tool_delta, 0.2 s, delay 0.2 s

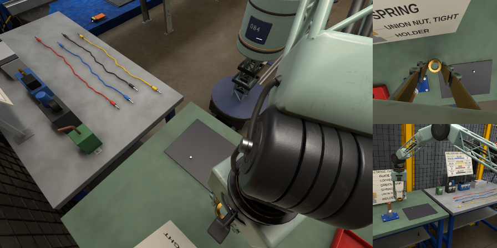R 101 491 48, 0 100 -2, -54 1 84, 47. Camera 588, 0 85 53, 100 0 0

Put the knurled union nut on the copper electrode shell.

R429461445498499492491
